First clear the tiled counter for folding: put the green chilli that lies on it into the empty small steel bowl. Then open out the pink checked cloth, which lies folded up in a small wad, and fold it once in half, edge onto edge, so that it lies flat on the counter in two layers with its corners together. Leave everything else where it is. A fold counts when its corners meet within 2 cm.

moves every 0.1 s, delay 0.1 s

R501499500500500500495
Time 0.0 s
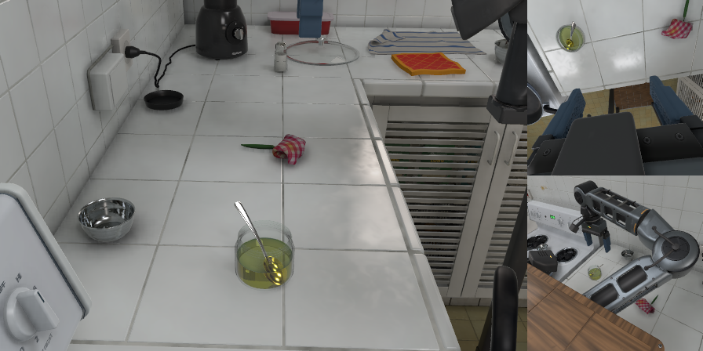C530 R516549436500600500502500600094e539510521

R500502505
R498507513500501500486
R495515524500502500500
R492522533500502500476
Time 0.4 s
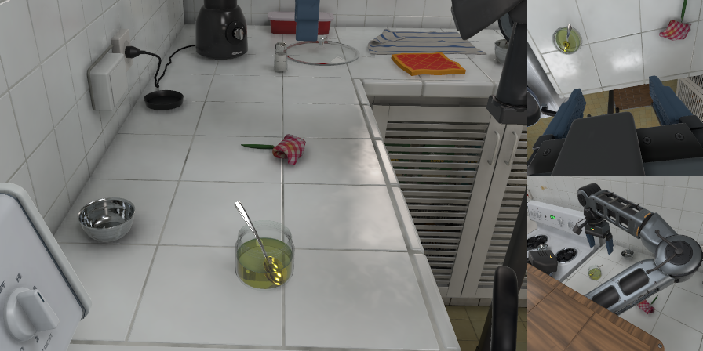C530 R515553441500600500504500600084e541514525

R490526539500502500500
R489527542500502500485e522523530
R490527542500503500500e528510528
R490528541500503501491e529506525
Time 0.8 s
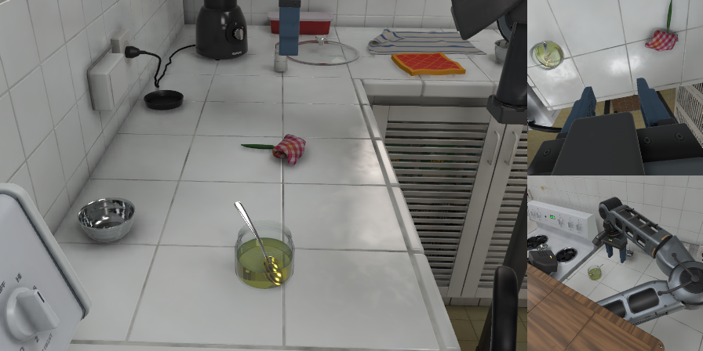C530 R509565459501600500507500600060e551523538

R489529541500502501500e525513522
R489529542500502500493
R489530541500502500500
R490531540501502501496
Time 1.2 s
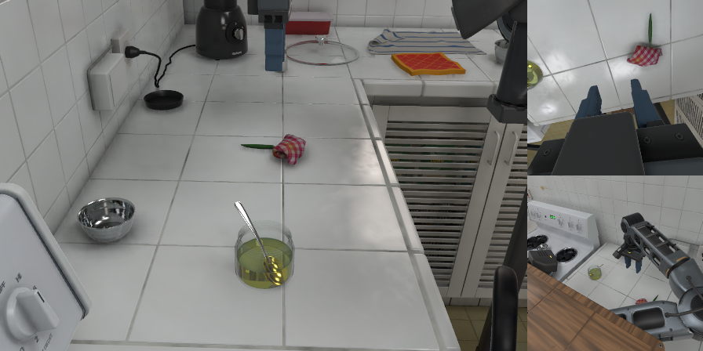C530 R504579478501600499510501599044e561531547

R490532538501502501500e518521513
R490532537e518520512
R491533537500501500500e516522510
R492531533500501500497e514520508
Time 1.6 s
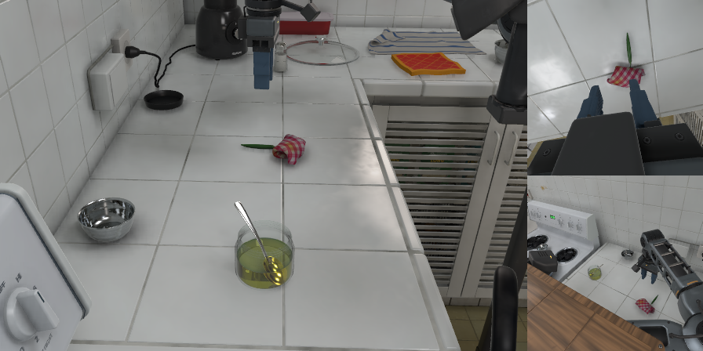C530 R499594495500600500512500599040e569541553

R493526527
R495518520501501501500
R498509511
R500503503
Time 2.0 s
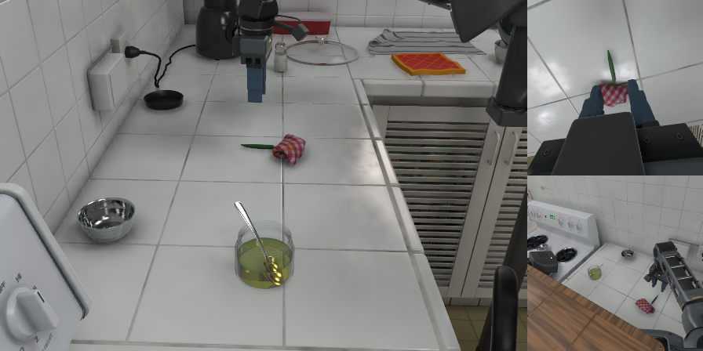C530 R497604504500600500513500599037e572547554

hold
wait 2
R501498500
R501500499
R502507498
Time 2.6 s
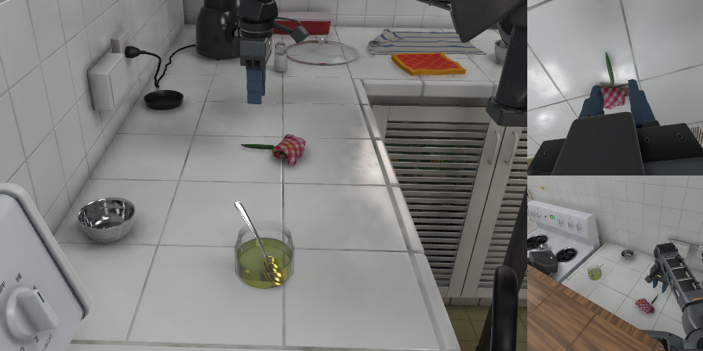C530 R497604504500600500514500599037e572547554

R502516497
R503526495
R504533494e500517499
R505537494
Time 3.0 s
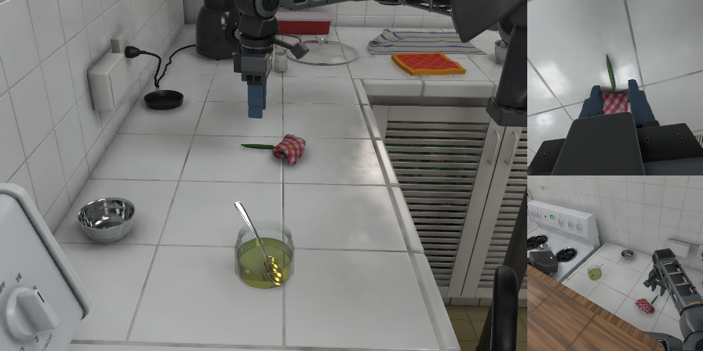C530 R498616502500600500513500599037e572554554

R504535495500499500500
R503528496
R502519498
R501513499
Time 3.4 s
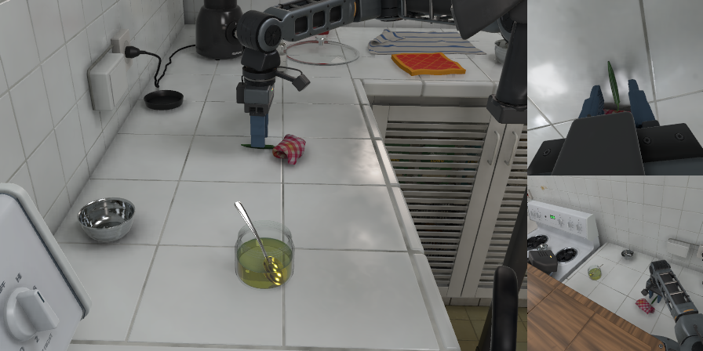C530 R499629501500600500513500599037e572562553

R501509500
R501504499
hold
hold
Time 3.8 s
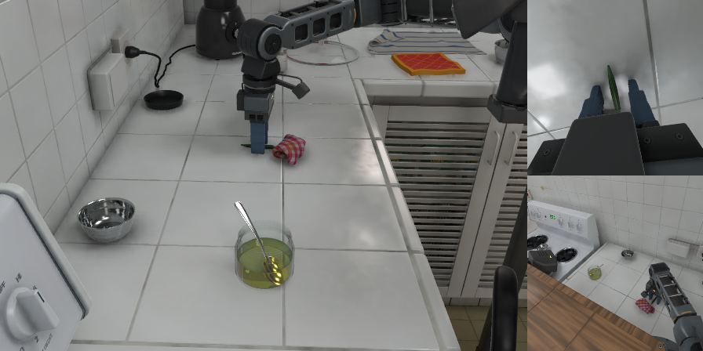C530 R499631501500600501513499599037e572563553

R501502499500500500493
hold
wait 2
R501502499500500500493
hold
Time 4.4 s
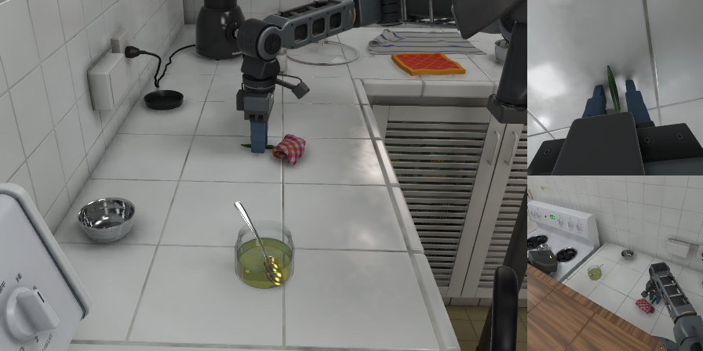C530 R498631501500600501513499599024e572563553

R501502499500500500493
hold
R501502500499500500493
hold
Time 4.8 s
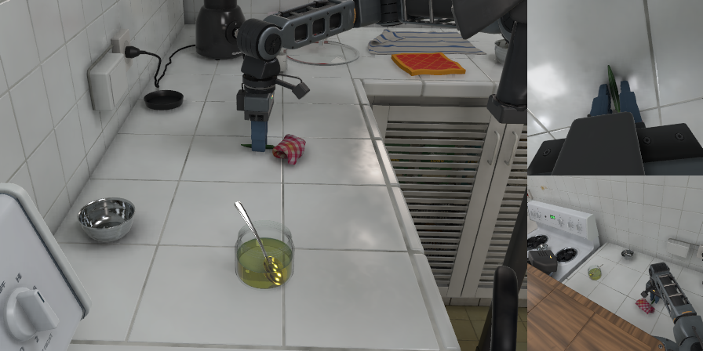C530 R498631501500600500513500599010e572563553

R501502499500500500496
hold
R501502498500500500497
R501502498500500500497e499499500
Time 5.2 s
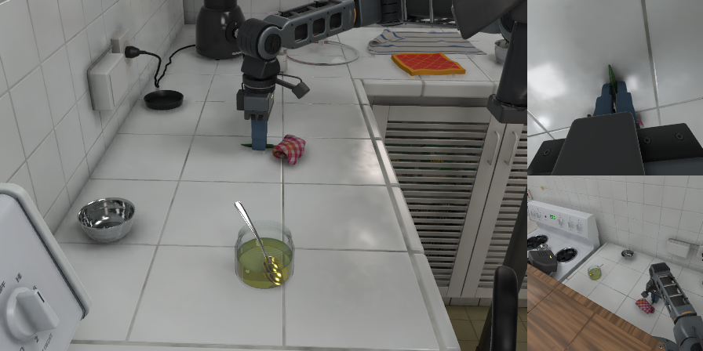C530 R498631501500600501513499599008e572563553

R500501498e499498500
R495494498e496496499
R489484498e491493497
R485469495e486483496
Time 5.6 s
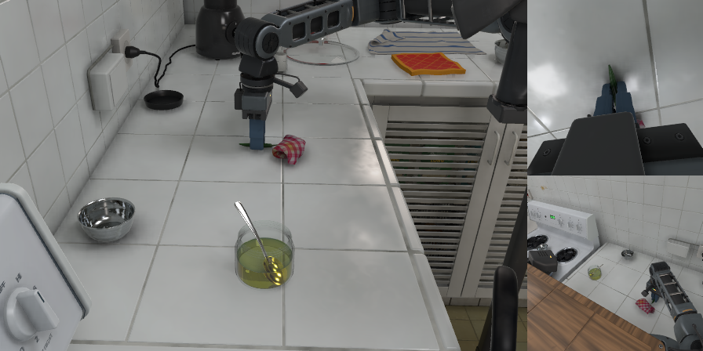C530 R496628501500600500513500599008e570561552

R482461489
R477462479500502502500
R474471472501504504500
R472483466503506506500
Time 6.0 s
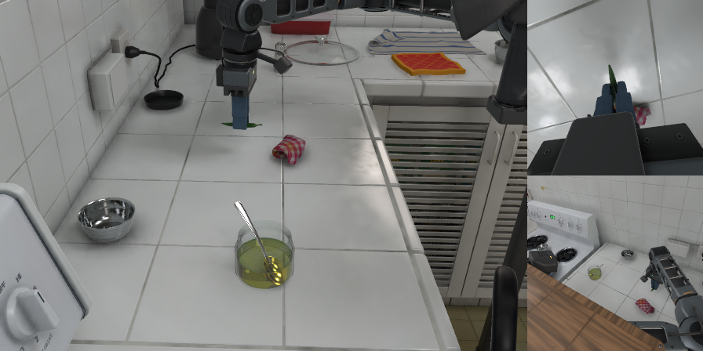C530 R486613492497600501516499599008e559553547

R471493462503508507500e465493476
R470497460503509507500
R469498459503509508500
R469498458503508509500
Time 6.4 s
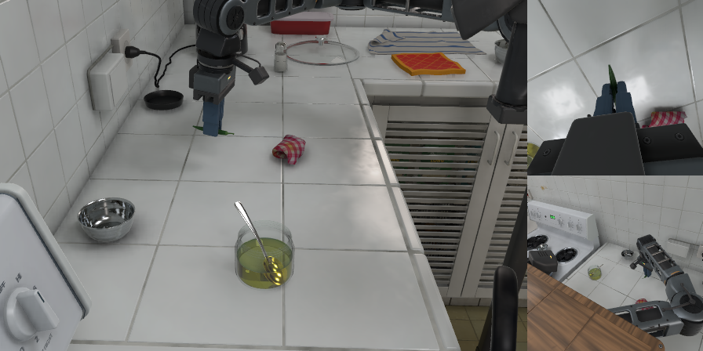C530 R472612475487599507529497596008e543551535

R470498460503508508500e467499465
R470498460503509508500e468496463
R470498461503509508500
R470498460504508508500
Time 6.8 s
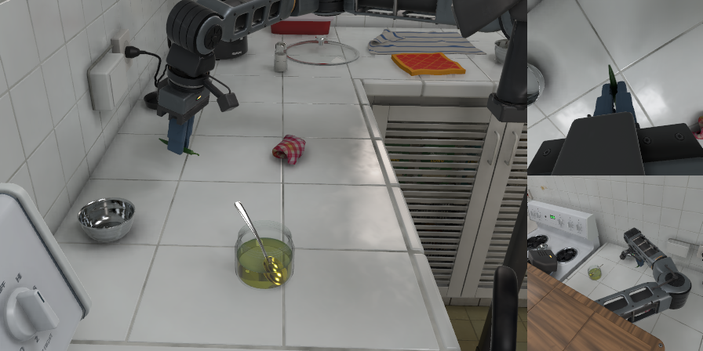C530 R458612457477596514542497591008e529551519

R470497460504508508500
R470499460503508508500e476499454
R470499460503508508500e478497451
R472497463503508508500
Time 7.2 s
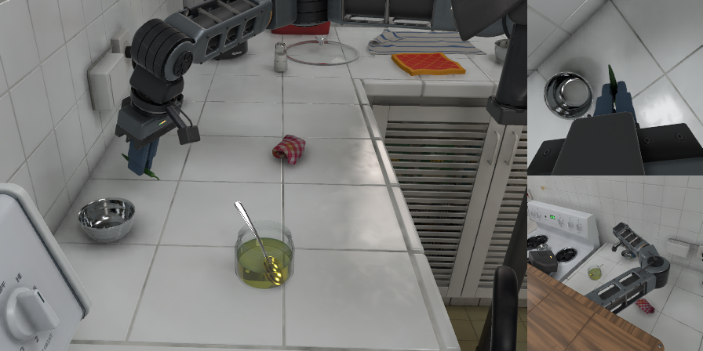C530 R444611439469592522553498585008e518550498

R475498467503508508500
R481498475502506506500
R488498483502503504500
R495498494501501502500
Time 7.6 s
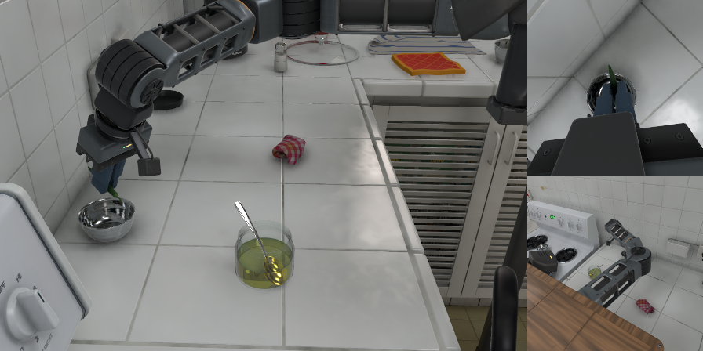C530 R436611428463589529561499580008e513551482

R499499499
hold
hold
hold
R501498501
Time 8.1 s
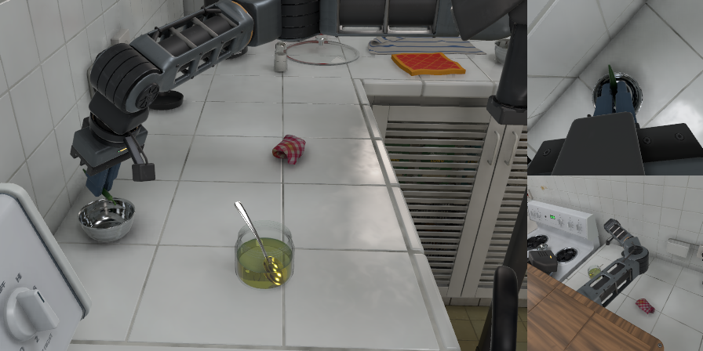C530 R435611427463588529561500580008e513551481

R502497501
R502496502
hold
hold
hold
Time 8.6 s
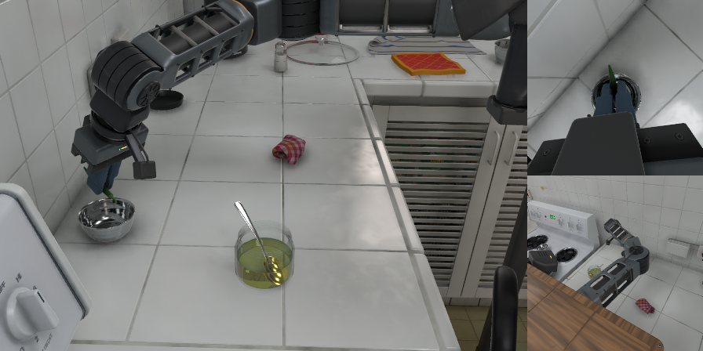C530 R435611428463588529561500579008e513551482

R501507500
R501516500
R501521499e501510498
R501520499e500509496
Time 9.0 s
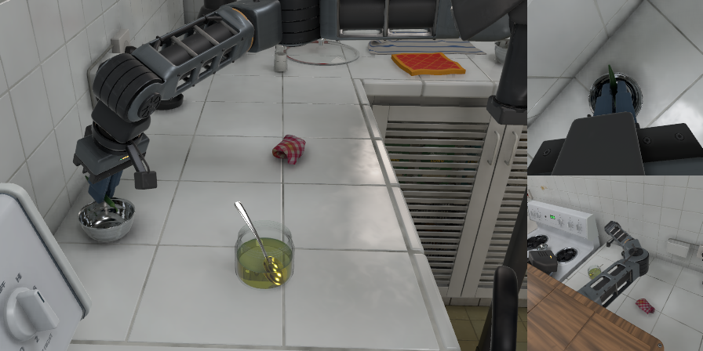C530 R435617427463588529561500579008e514554481

R501519500e500512496
R501516500500500500514e501510498
R501508500
hold
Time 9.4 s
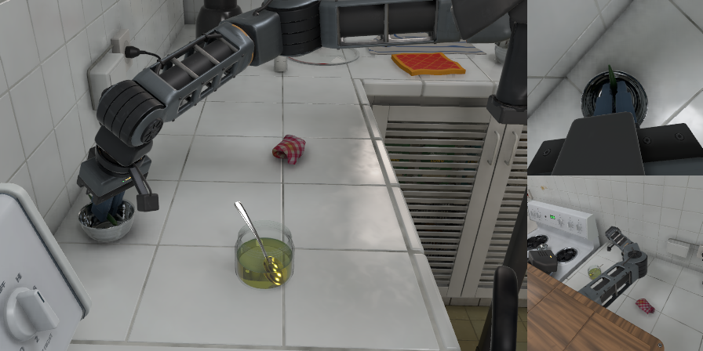C530 R435624427463588529561500579008e514558480

hold
R501499500
hold
R501498500
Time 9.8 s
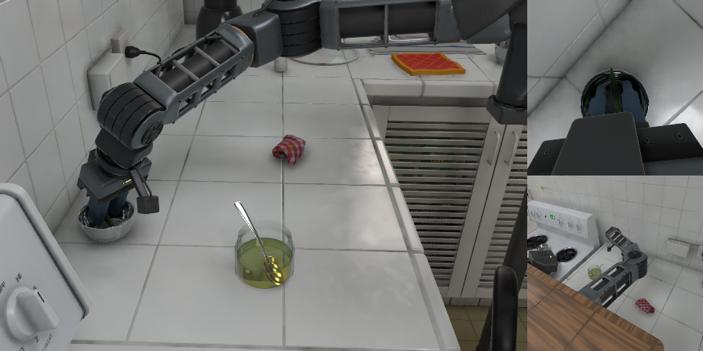C530 R435625427463588529561500579022e514558480

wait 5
R501498499
hold
hold
hold
R502488499
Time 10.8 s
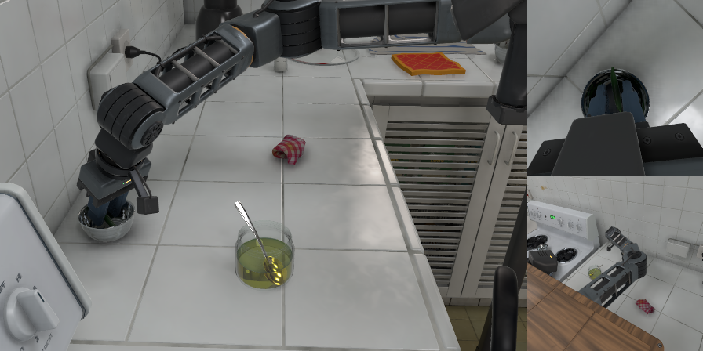C530 R435624427463588529561500579022e514558480

R505477499
R509466500
R515461504499501499500e501479513
R526467514497503497500e505481526
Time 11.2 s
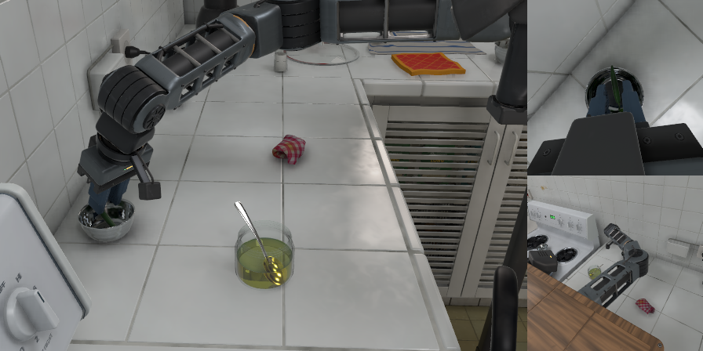C530 R438614427463588528561500579022e514551484

R535477525496504496503e511490540
R540488531495504496500e515498546
R541494532495504495500e518501546
R541496533495504494500e520504544
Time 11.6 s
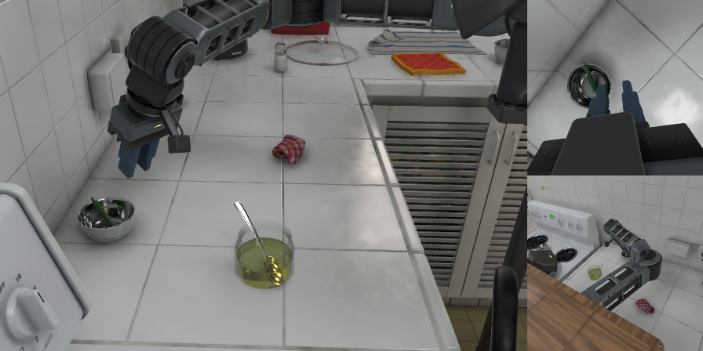C530 R453606437469592524565502576023e520549503

R542496533495504494500e523504544
R542497533495505495500e525504542
R541497532495505495500e526504539
R542497532495504494500
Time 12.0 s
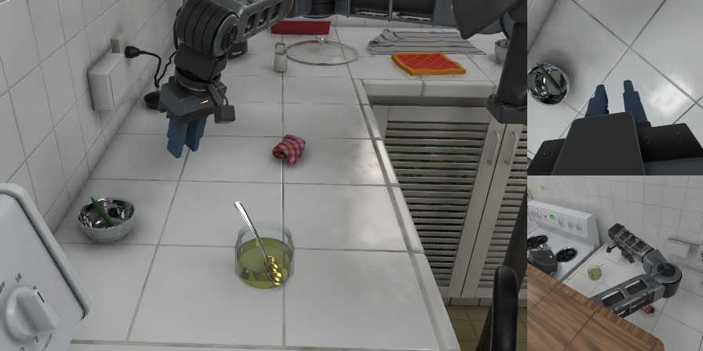C530 R471605452477596519570502572025e531550521

R542497533495504494503
R542496533495504495500
R542496532495504495500e537504535
R542496532496505494500e537503531
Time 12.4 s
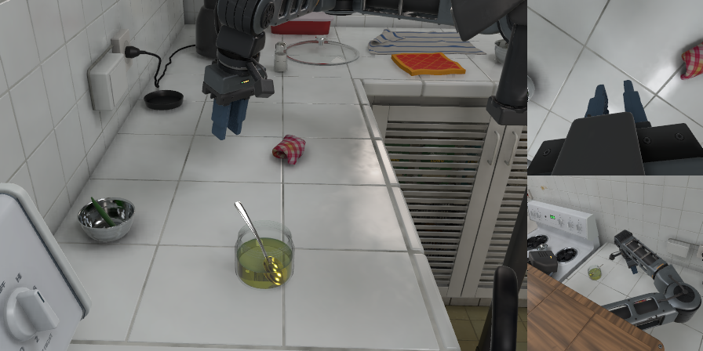C530 R488604466485598513574503568026e546553538

R542496533495505494500e541506530
R542497532495504495500e545506530
R541497531495504495500e546498527
R540496530495504495500e547496524
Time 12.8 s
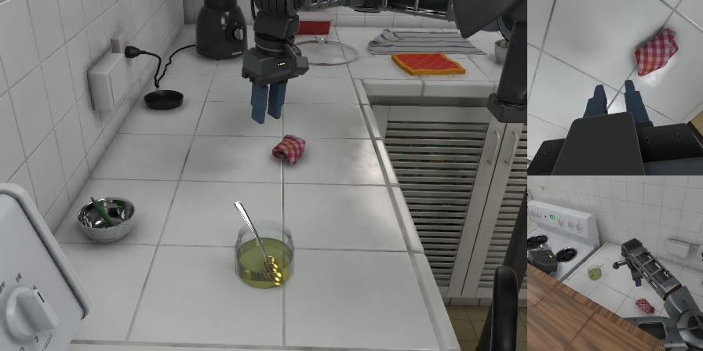C530 R506602480493600506578502563028e566554551

R536496528496504495500e544498520
R528497521497503496500
R520497514498502497500
R510498507
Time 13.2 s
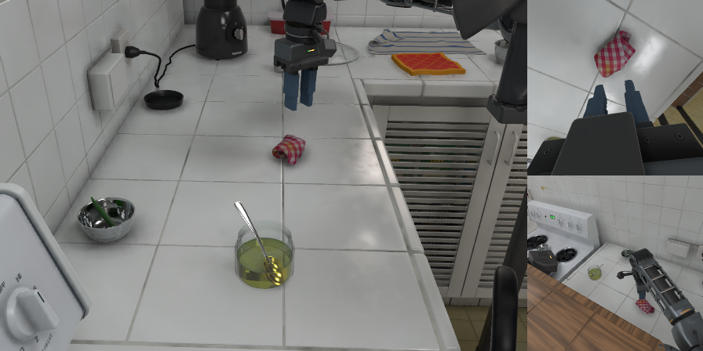C530 R520601491499600501581500559028e581554558

hold
hold
hold
hold
hold
